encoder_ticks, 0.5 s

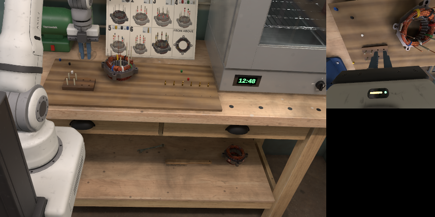R joints 8 26 112 -1 41 -8, 539 -67 129, 0 -1 -100, 2 -100 1, 14. Torso joints 569. Base. Camera -548 -306 767, 77 -6 -63, -1 -100 7
2136,2342,3327,2041,2519,1954,14,569,0,0,2048

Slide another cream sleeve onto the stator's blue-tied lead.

2085,2361,3401,2044,2428,2004,14,569,0,0,2048
